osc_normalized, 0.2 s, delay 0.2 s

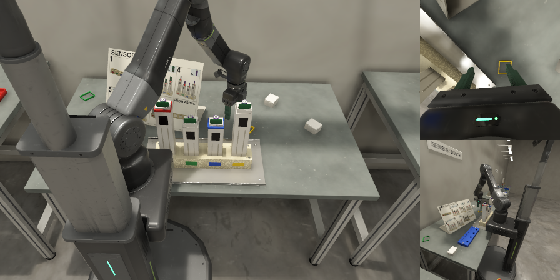R 435 -348 114, -1 1 -100, 83 -55 -1, 73. Base. Camera -521 -247 926, 70 -1 -72, 1 -100 2

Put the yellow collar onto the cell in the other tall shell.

[0.033, -0.139, -0.149, 0.001, -0.003, -0.048, -0.32, 0.000, 0.000, 0.000]
